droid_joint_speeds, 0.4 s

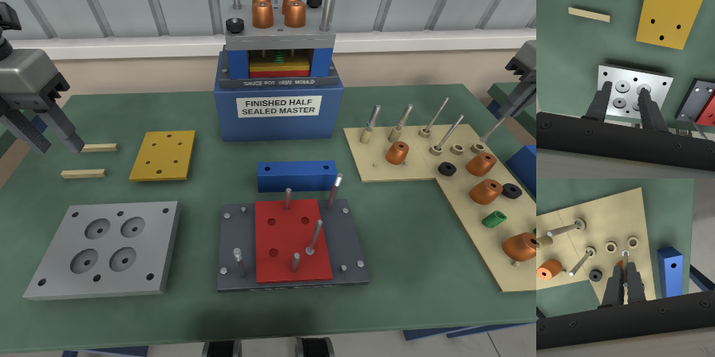R joints 106 55 -113 59 -77 86 -2, 518 -473 122, 0 0 -100, 6 -100 0, 7. L joints 124 69 -114 117 -76 92 46, 370 300 173, 0 0 -100, 0 -100 0, 39. Torso joints 380. Base. Head 0 52. Camera 115 0 418, 62 0 -79, 0 -100 0

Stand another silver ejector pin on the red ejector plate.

[0.42, 0.25, -0.09, 1.25, -0.03, 0.08, 0.98, 1.00, 0.00, 0.00, 0.00, -0.01, 0.01, 0.00, 0.00, 0.64, -0.002, 0.000, 0.000, 0.000, 0.00, 0.00]
